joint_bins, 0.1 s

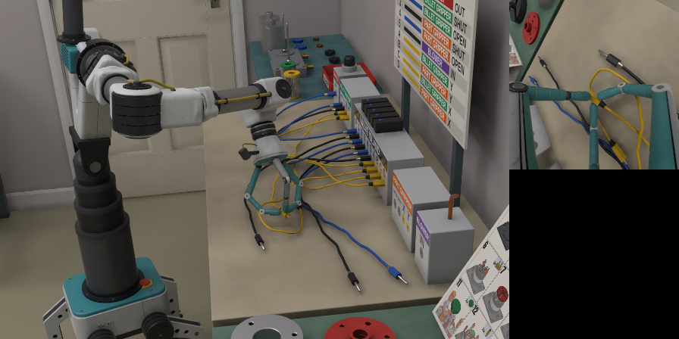R joints 56 102 -56 120 -119 95 116, 334 -618 30, -4 -58 -82, 6 81 -58, 14, tips 0 -13 168, 12 6 168, -12 7 168. Torso joints 252. Base. Camera -253 -1905 877, 33 83 -45, 91 -40 -6

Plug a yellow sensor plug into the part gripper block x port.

128 132 127 126 126 116 113 0 128 128 128 128 128 128 128 128 128 128 128 128 128
